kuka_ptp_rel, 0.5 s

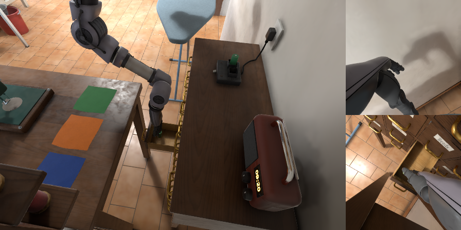R joints -16 10 76 8 -76 3, 138 -359 689, -79 1 -61, 61 -9 -79, 30, tips 57 103 75, 30 144 97, 5 153 102, -20 145 98, -44 120 88. L joints 2 27 112 23 -75 10, 487 386 997, 0 0 -100, -100 0 0, 96, tips 15 12 123, 26 -105 124, 5 -106 125, -16 -106 122, -40 -102 103. Torso joints 580. Base. Camera 333 -812 1406, -7 57 -82, 99 15 2

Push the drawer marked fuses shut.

R: PTP_REL {A1 2.39, A2 -2.19, A3 -9.62, A4 -4.99, A5 -6.17, A6 -2.22}
R: GRIP(29.5)
R: SET_thumb({thumb_x -1.6, thumb_y 0.5, thumb_z -0.1})
